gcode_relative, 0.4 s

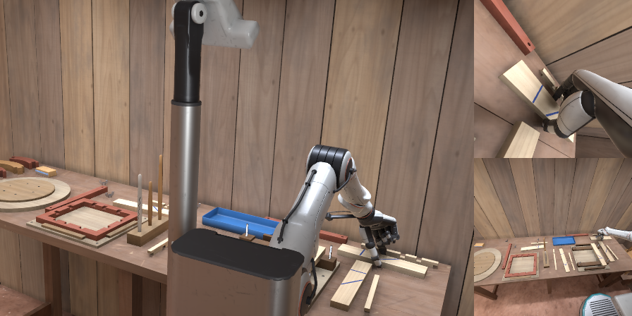R 855 -115 22, -4 -40 -92, 100 -10 0, 31, tips 21 30 176, 21 103 178, 9 61 101, -14 57 90, -30 56 81. Base. Camera -799 -269 790, 88 38 -27, 41 -91 6

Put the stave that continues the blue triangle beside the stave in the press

G91 G1 X0.1 Y1.6 Z46.8 A0.0 B0.0 C0.0 S15.9
M100 (thumb) 0.4 3.0 -1.6
M100 (index) 0.1 -2.0 -0.8
M100 (middle) 0.1 0.4 -5.6
M100 (ring) 0.2 0.8 -5.9
M100 (little) 0.3 1.6 -4.5
